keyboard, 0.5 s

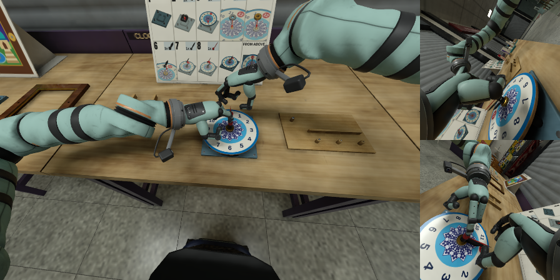R 52 262 281, -8 99 -7, -92 -5 38, 19, tips 14 17 90, 14 62 92, 5 36 62. L 24 280 243, 51 80 32, -81 57 -15, 0, tips 46 -40 57, 17 -57 105, 5 -34 53. Base. Camera 341, -3 83 56, 100 4 0

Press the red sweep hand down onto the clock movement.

L> r4 w1 index 1 0 1
